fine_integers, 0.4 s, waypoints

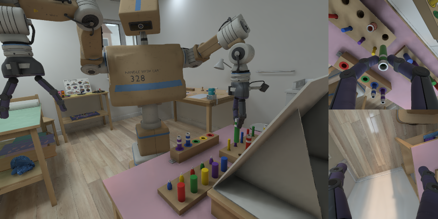R 398 -403 269, 0 0 -100, 0 100 0, 126, tips 0 -74 146, 0 74 147. L 477 236 155, 0 0 -100, 91 -42 0, 13, tips 0 15 146, 0 -14 146. Base. Camera 940 -156 364, -94 25 -25, 27 96 -6
39756,-40272,26873,5,-31387,-35,12610,0,-7440,14611,0,7365,14673,47727,23588,15534,26425,16967,51,1272,0,1489,14598,0,-1443,14633,0,0,0

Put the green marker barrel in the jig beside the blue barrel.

39740,-40274,26875,5,-31391,-50,12610,0,-7436,14613,0,7360,14675,40371,17833,16477,26455,17002,-30,14,0,459,14205,0,-50,14042,0,-7,0
